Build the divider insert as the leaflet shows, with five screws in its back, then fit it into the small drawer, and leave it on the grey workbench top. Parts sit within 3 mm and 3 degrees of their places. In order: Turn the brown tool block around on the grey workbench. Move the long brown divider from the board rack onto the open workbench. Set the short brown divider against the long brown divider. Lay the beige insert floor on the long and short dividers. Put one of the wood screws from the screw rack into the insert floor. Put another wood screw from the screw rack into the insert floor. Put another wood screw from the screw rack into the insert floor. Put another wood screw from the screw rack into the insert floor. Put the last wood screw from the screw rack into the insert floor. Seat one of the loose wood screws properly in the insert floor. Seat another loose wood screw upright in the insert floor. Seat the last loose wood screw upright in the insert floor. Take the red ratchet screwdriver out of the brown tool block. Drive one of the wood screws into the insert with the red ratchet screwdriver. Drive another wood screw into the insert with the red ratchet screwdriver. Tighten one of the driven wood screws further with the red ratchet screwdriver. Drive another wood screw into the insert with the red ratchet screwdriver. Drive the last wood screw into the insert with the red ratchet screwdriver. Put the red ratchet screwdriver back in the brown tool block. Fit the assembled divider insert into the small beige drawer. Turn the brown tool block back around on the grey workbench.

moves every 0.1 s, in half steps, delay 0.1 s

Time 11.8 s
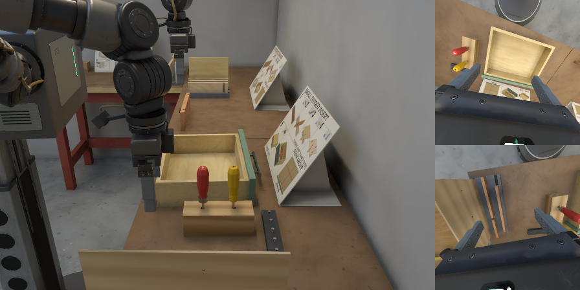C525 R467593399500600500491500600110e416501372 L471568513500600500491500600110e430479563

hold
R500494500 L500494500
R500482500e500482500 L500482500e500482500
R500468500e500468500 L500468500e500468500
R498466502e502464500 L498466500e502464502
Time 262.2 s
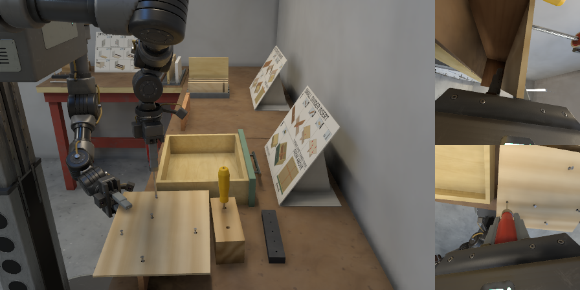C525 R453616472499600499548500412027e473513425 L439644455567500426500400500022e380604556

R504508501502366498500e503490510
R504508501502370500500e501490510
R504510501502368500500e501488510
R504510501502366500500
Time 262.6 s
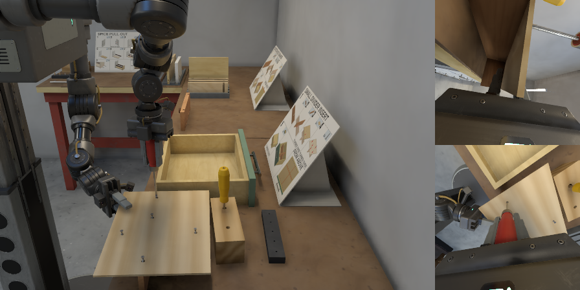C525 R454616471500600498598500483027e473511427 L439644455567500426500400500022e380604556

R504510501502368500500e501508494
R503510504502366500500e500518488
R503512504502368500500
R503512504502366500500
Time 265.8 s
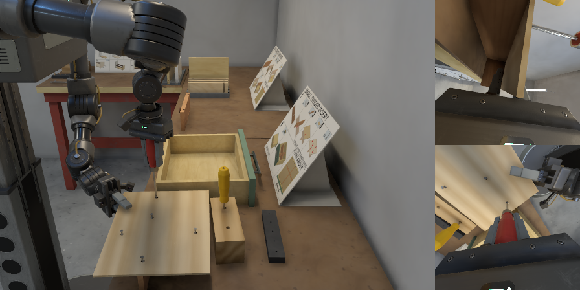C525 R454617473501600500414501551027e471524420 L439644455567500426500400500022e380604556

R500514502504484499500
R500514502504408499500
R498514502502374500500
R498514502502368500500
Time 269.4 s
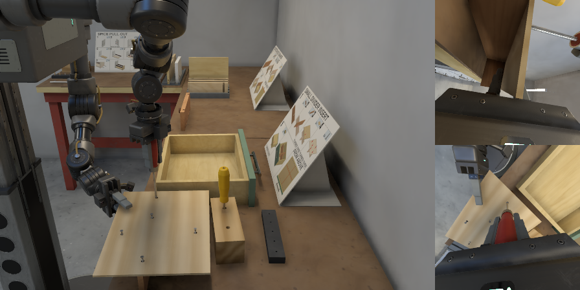C525 R454617472501600499562500578027e473511426 L439644455567500426500400500022e381604556

R500516500502634500500
R500516502502634502500
R500516502502634500500e498528486
R500516502502632500500e496528488
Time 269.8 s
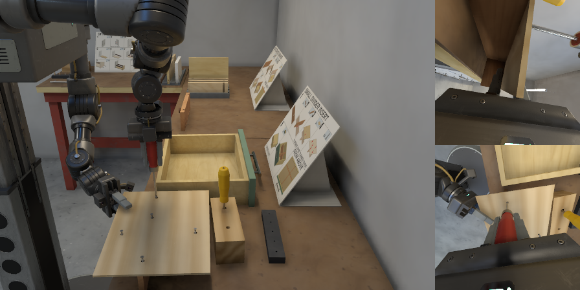C525 R454617472500600498600500501027e472515425 L439644455567500426500400500022e381604556

R500516502502632500500e496528486
R502518502502634500500e496528484
R502518502502632500500e496528484
R500518502502634500500e494530489
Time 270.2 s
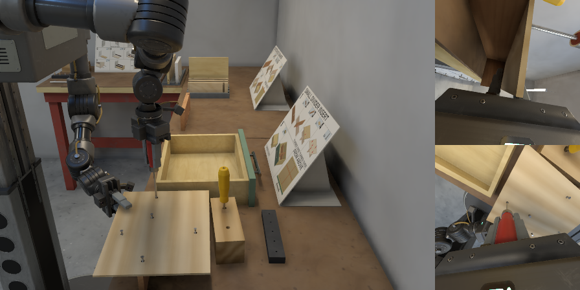C525 R454617472499600499563499423027e472517423 L438644455567500426500400500022e381604556

R500518502502634498500e496530484
R500518502502632500500e494528489
R502518502502632500500
R502516502502632500500
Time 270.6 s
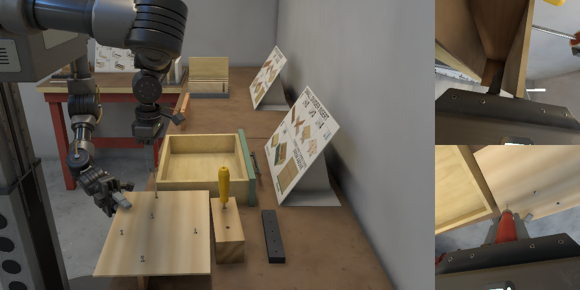C525 R454617472499600500479500402027e471520421 L438644455567500426500400500022e381604556

R502518500502634500500
R504518499502634500500e494528485
R504518501502632500500e497514496
R504518501502632500500e501500506
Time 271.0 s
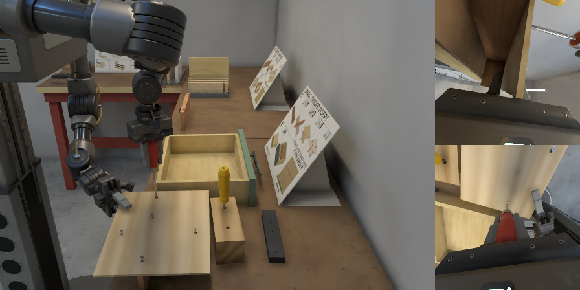C525 R454617472500600500410500456027e471524419 L439644455567500426500400500022e381604556

R504518499502632500500e499506504
R504518499502632502500e495520493
R504518499502632502500e494526489
R504518497502616500500
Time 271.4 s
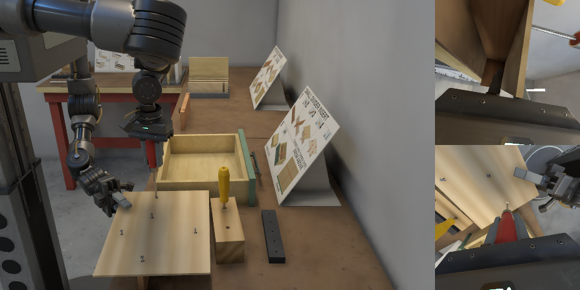C525 R454617472501600500409501542027e471523420 L438644455567500426500400500022e381604556

R502516500504534499500
R500514502502442500500
R500514502502384500500e500498502
R500512502502370500500e501494504
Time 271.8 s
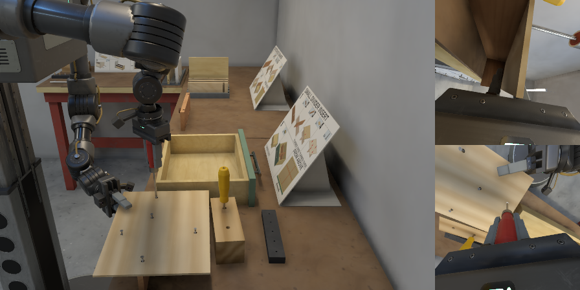C525 R454617472501600500424500565027e471524419 L438644455567500426500400500022e381604556

R500512500502368500500e500494502
R500514500502368500500e501496506
R498514500502368500500
R498514500502368500500
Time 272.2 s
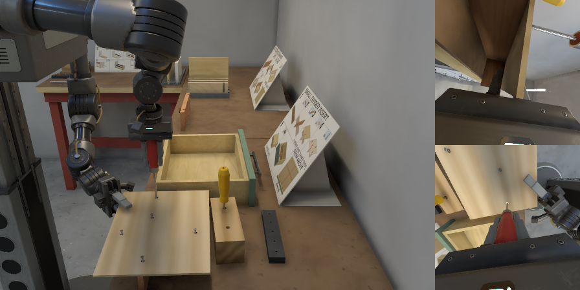C525 R454617472500600501402500482027e471521421 L439644455567500426500400500022e381604556

R500514500502368500500e498510500
R502514500502368500500
R502512498502368500500
R502512498502368500500
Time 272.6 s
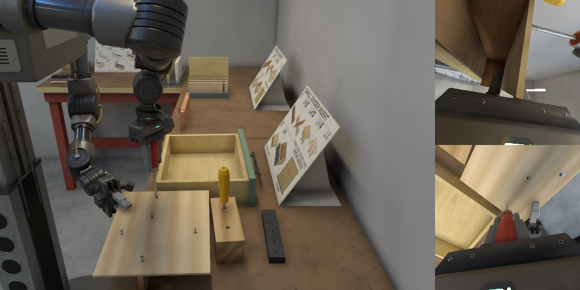C525 R454617472499600500452499412027e472520421 L439644455567500426500400500022e381604556

R502512498502368500500e501494508
R502514498502366498500e502492512
R504514497502366498500
R504514499500368500500
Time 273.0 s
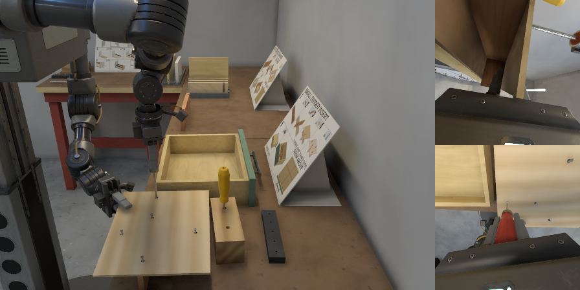C525 R454617472499600500539500408027e472517423 L439644455567500426500400500022e381604556

R506514499500368500500
R504514499502368500500e501492510
R504514499502368500500
R504514499502366500500
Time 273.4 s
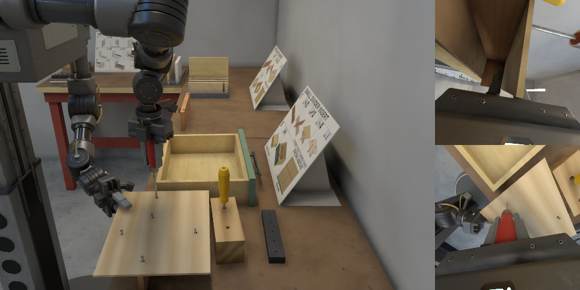C525 R454617472500600499596500472027e473514425 L438644455567500426500400500022e381604556

R504514499502366500500
R504514499502368500500
R502514502500366500500e502496514
R502516502500368500500e502494516
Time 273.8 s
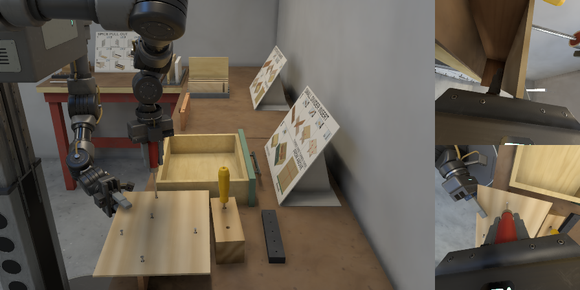C525 R454617472500600500582500557027e473511426 L438644455567500426500400500022e381604556

R500516502500366498500e502494518
R500518502502384500500e501500508
R502518502502466500500
R502520500502560502500
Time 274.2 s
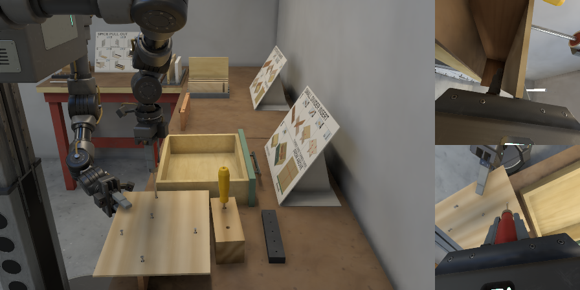C525 R454617472501600500509500600027e473508429 L438644456567500426500400500022e381605556

R502520500502616500500
R500520500502630500500
R500520500502632500500
R502520498502634500500e498530486
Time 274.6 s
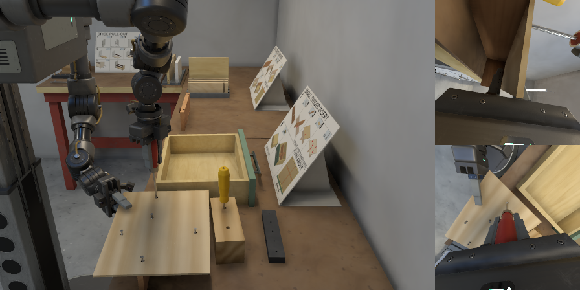C525 R454617472501600499562500579027e473510428 L438644455567500426500400500022e381605556

R502520498504634499500e498526484
R502518498504634499500
R500518500502634500500
R500518502502634500500
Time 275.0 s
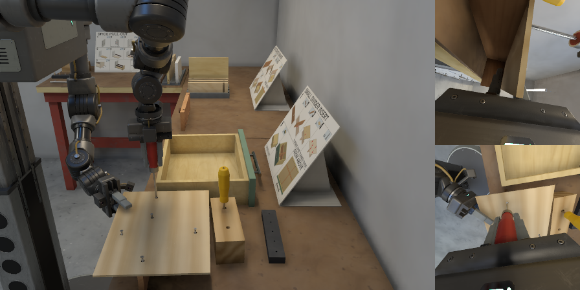C525 R454617472500600499600500501027e473513426 L438644455567500426500400500022e381604556

R500518502502632500500
R500518500502632500500e496526488
R500518500502632500500
R500518500502634500500
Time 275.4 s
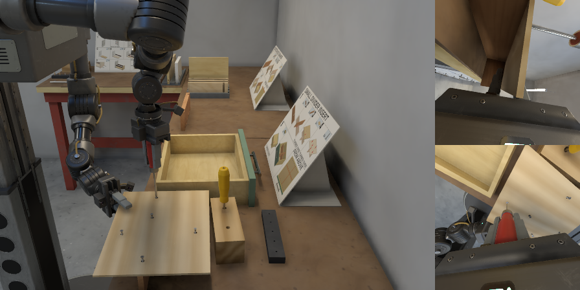C525 R454617472500600499563499423027e472516424 L438644455567500426500400500022e381604556

R500520502502634502500
R502520502502634502500
R502520502502632502500e494528489
R502520502502634500500e497518494
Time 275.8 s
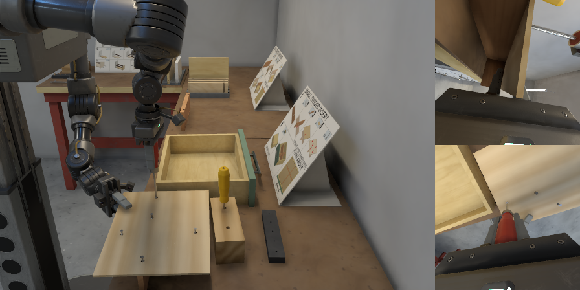C525 R454617472500600500479500402027e472520421 L438644455567500426500400500022e381604556

R504520501502634500500e497516496
R504520501502632500500e497522492
R504520501502634502500e494528489
R504520499502634502500e494528487
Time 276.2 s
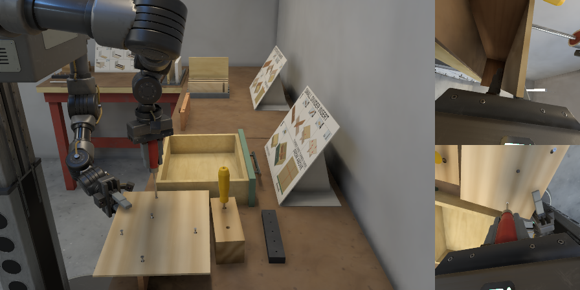C525 R454617472500600500411500455027e471521421 L438644455567500426500400500022e381604556

R504520499502634500500
R504520499502634500500
R504520499502634500500
R504520499502626500500e494526489
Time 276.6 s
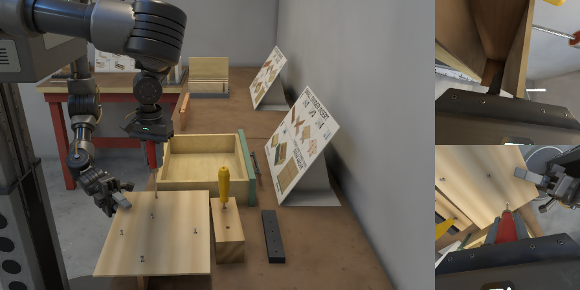C525 R454617472500600500409500542027e471524420 L438644455567500426500400500022e381604556

R504520499502584500500
R502520500
hold
hold
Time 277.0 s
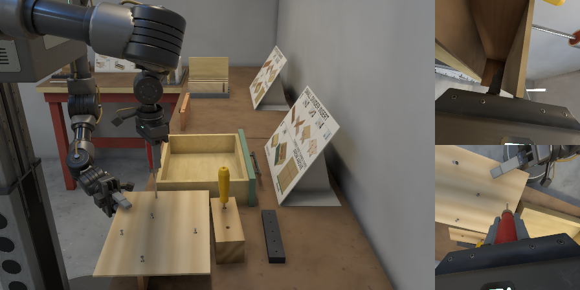C525 R454617472500600499447501585027e471525419 L438644455567500426500400500022e381604556

hold
R502518500502456500500
R500516500502410500500
R500516500502382500500
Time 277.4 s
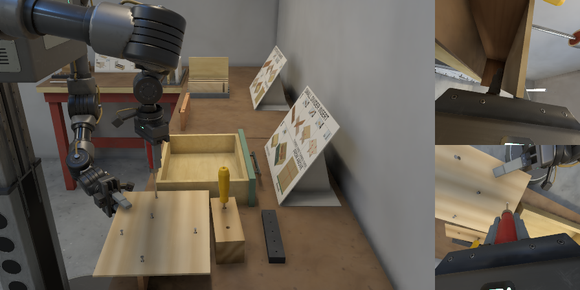C525 R454617472500600500433500574027e471525419 L438644455567500426500400500022e381604556

R500514500502378500500e501496504
R500514498502378500500e501494504
R500514498502378500500e500496502
R500514498500378500500e501500504
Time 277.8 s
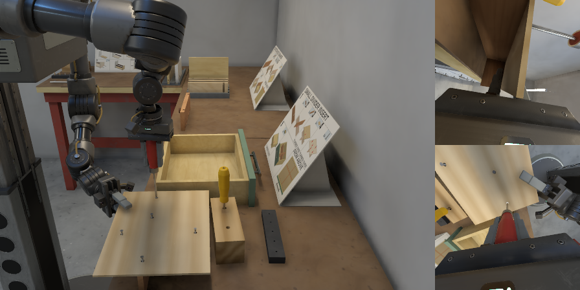C525 R454617472500600501400500502027e471523420 L438644455567500426500400500022e381604556

R500514500500376500500e501500508
R500514500500378500500e502498512
R502514498502378500500e501492508
R502514498502376500500e501496506
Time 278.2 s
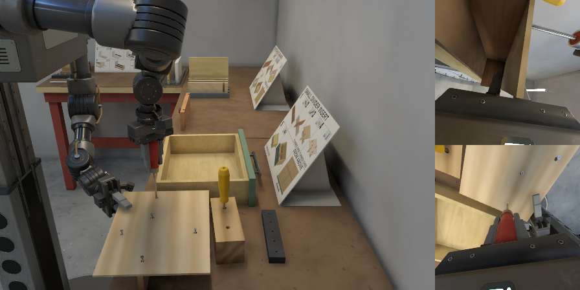C525 R454617472499600500431500428027e472520421 L438644455567500426500400500022e381604556

R502514498502376500500e501496506
R500514498502376498500
R502514498502376498500
R502514498500376500500
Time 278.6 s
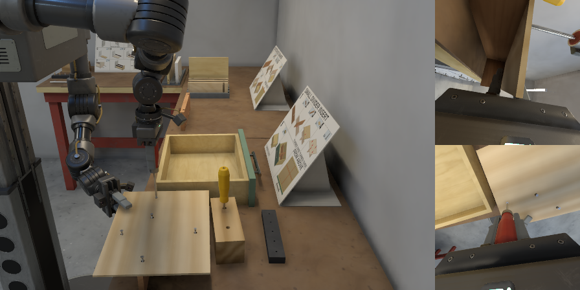C525 R454617472500600500507500400027e472517423 L438644455567500426500400500022e381604556

R504514497500378500500
R502516498500378500500e502496512
R502516498502376500500e500494514
R504516497502378500500
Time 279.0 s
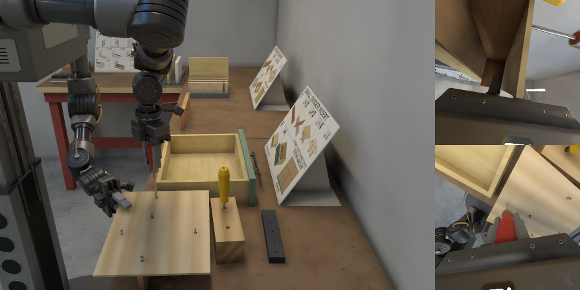C525 R454617472500600499579500439027e472515424 L438644455567500426500400500022e381604556

R504514499500378500500
R504514499500378500500
R504514499500378500500
R504516499502376500500
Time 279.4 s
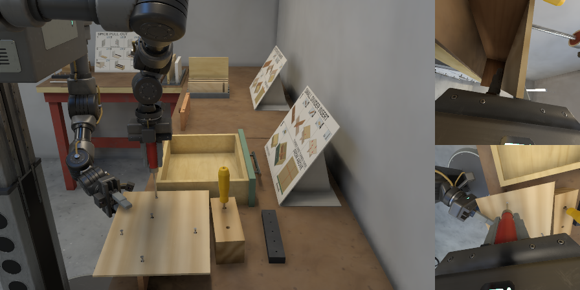C525 R454617472500600499599500516027e473512426 L439644455567500426500400500022e381604556

R502518502502378500500e498518498
R502518502500378500500e500520498
R502518502500392500500e502512500
R502518500502470500500
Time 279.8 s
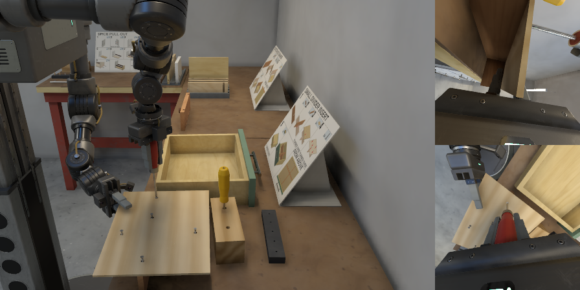C525 R454617472501600499555500583027e473512426 L438644455567500426500400500022e381604556

R502520500502556500500
R500518500502610500500
R500518500502622500500
R500518500502626502500e497526490
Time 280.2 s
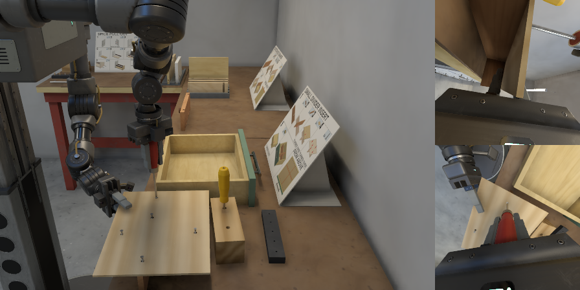C525 R454617472501600499581500559027e473513426 L438644455567500426500400500022e381604556

R500518500502626502500
R500518500502626500500
R498518500502626500500
R500518500502626500500
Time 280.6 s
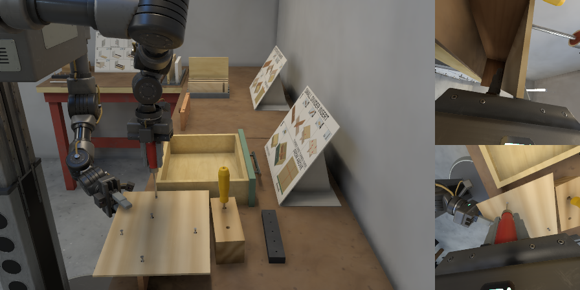C525 R454617472500600499598499479027e472515424 L438644455567500426500400500022e381604556

R500518500502626500500e496528488
R500518500502628500500e496526488
R500518500502626500500e496526486
R502518502502628502500e494528489
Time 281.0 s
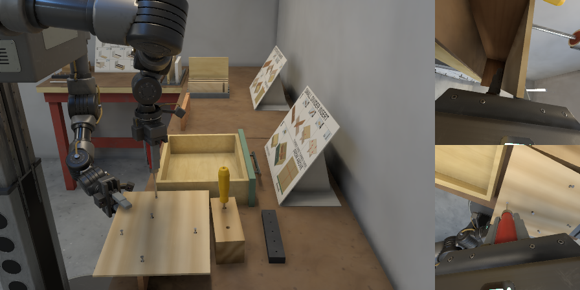C525 R454617472500600499540499408027e472519422 L438644455567500426500400500022e381604556

R502520502502628502500e495524495
R502520502502628500500e497518496
R502520502502618500500e495524495
R502520502502582500500e497520494
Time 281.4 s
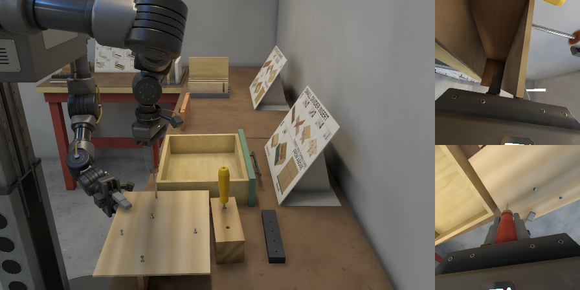C525 R454618472500600500459500409027e472520422 L438644455567500426500400500022e381604556

Re497520492
hold
hold
hold
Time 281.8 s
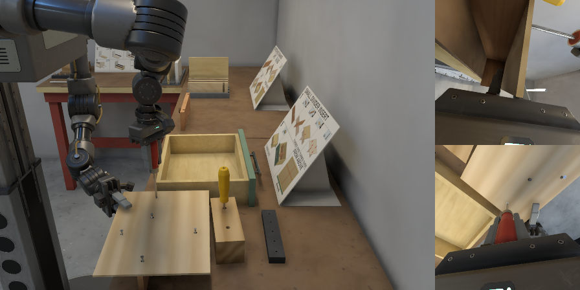C525 R454618472500600500446500416027e471521421 L438644455567500426500400500022e381604556

L502502500500500500478
hold
hold
L504500499
hold
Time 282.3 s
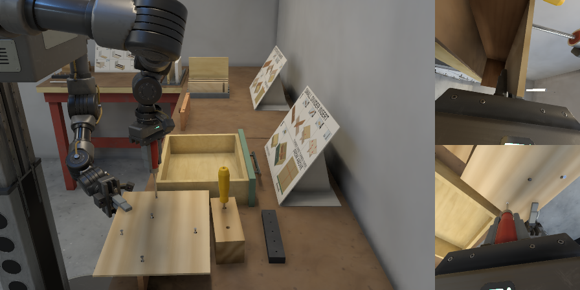C525 R454618472500600500445500416027e471521421 L438644455567500426500400500005e381604556

hold
R502520500502528502500
R502518500502574502500
R502518500502588500500
R500518500502556500500
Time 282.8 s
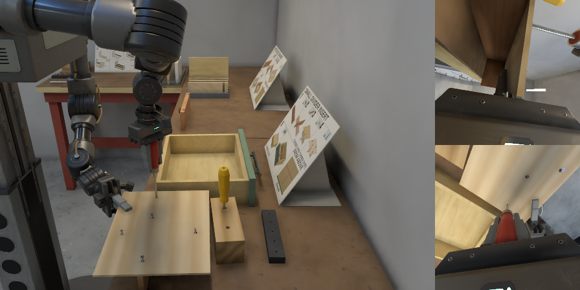C525 R454618472500600500430500429027e471522421 L438644455567500426500400500005e381604556

hold
hold
R502518500
hold
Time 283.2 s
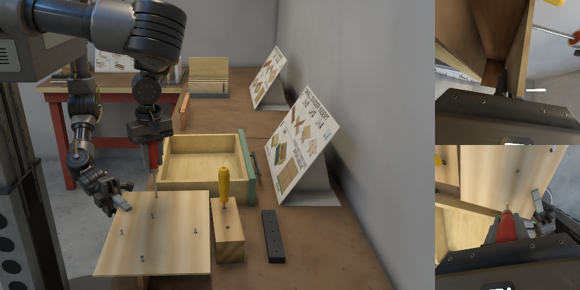C525 R454618472501600500415500447027e471523420 L438644455567500426500400500005e381604556

hold
L506500499
hold
hold
L506502499
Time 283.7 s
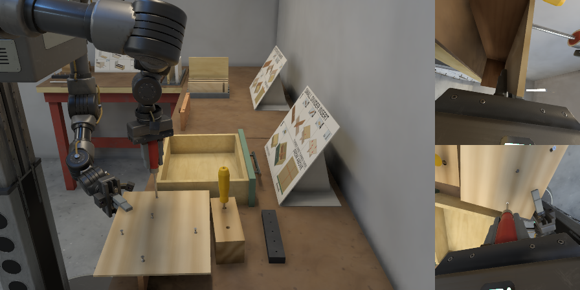C525 R454618472501600500415501447027e471523420 L439644455567500426500400500005e381604556

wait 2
R502518500502550502500e497512496
R504518499502590502500
R504520499502580502500
hold
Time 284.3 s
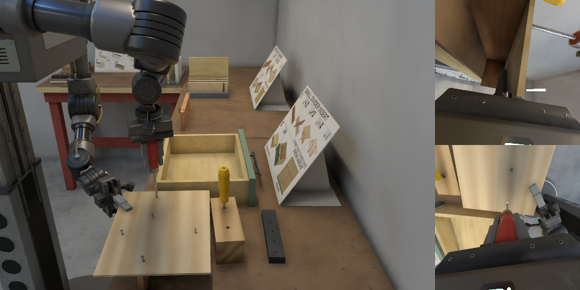C525 R454617472501600500404501471028e471523420 L439644455567500426500400500005e381604556

R502522498502512502500
hold
hold
R502486498502454502500
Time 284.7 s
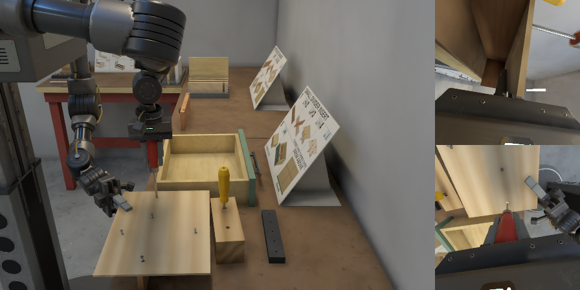C525 R454617472501600500401501489028e471523420 L439644455567500426500400500005e381604556

R499456496502408502500
R500452488500382502500
R498472474498380500500e500464482 L502500500500500500517
R498494454500380500500e492476459
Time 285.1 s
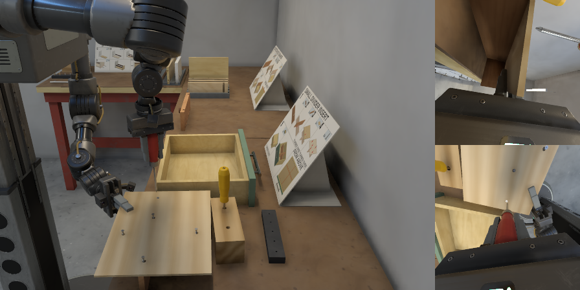C525 R454611471499600501424500435028e471517417 L439644455567500426500400500005e381604556

R499498434500380500500e485486435
R500498413500380500500e476486413 L500502500
R500496401500382500500e466484404
R501496393500380500500
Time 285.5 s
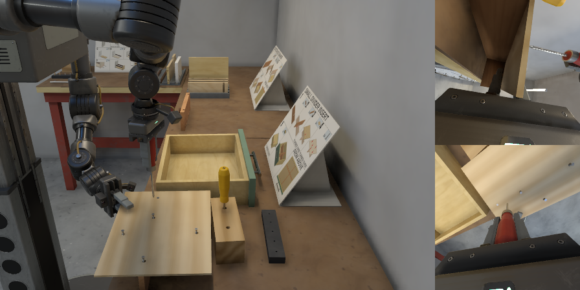C525 R454610460499600500485500401028e469514407 L440644455567500426500400500022e381604556

R501498389500380500500
R504496386500384498500
R508496386500386498500
R505498390500384500500e423484400
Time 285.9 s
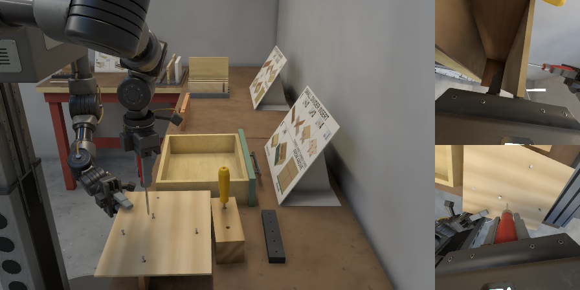C525 R455609438499600500561500421028e458512384 L439644455567500426500400500022e381604556

R502500399500380500500e426486415
R504500411500380500500e430488431 Le494500497
R505498421498380500500e435492440
R506498441498380498500e454494460
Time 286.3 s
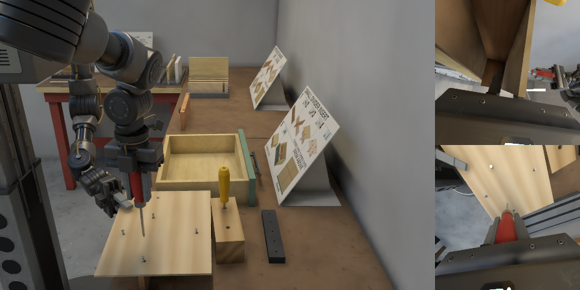C525 R456609417500600500599500490028e443509366 L439644455567500426500400500022e381605557

R503502461500384500500e468496474
R503500481500422500500
R503500494500464500500
hold
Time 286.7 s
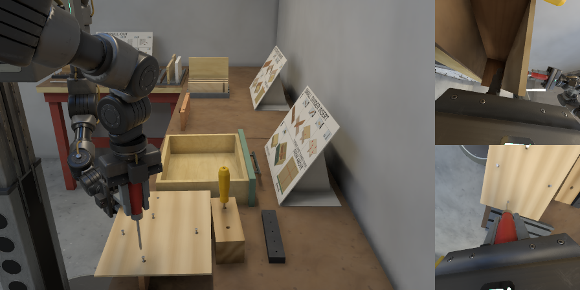C525 R456609408500600500581500558028e435508360 L439644455567500426500400500022e380604556

hold
hold
hold
hold
L496500501
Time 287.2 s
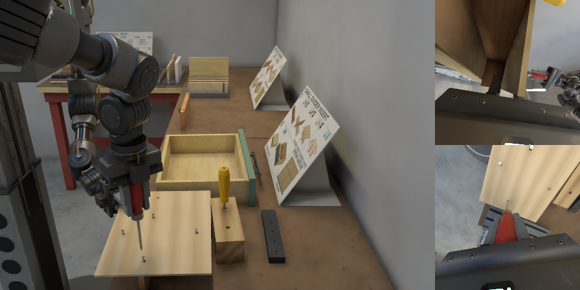C525 R457609408501600500579500562028e435508360 L439644455567500426500400500022e380604556

hold
hold
hold
R502512500500478500500
